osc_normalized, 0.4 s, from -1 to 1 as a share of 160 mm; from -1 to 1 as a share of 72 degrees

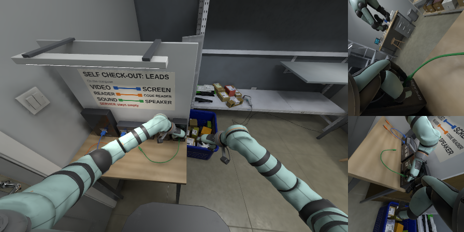R 407 -123 129, 12 -7 -99, 56 83 0, 15, tips 15 20 90, 14 58 92, 5 36 62. L 496 5 52, 23 1 -97, -4 100 0, 0, tips 17 -29 90, 15 -47 92, 6 -38 53. Base. Camera 84 6 655, 71 5 -71, 7 -100 0

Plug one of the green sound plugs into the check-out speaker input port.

[-0.007, -0.002, 0.003, 0.000, 0.000, 0.000, 0.64, 0.000, 0.000, 0.000, 0.000, 0.000, 0.000, 0.000, 0.000, 0.000, 0.066, -0.004, 0.015, 0.000, -0.100, 0.001, 1.00, -0.002, 0.003, 0.009, 0.000, 0.000, 0.000, 0.000, 0.000, 0.000, 0.000, 0.000, 0.000]
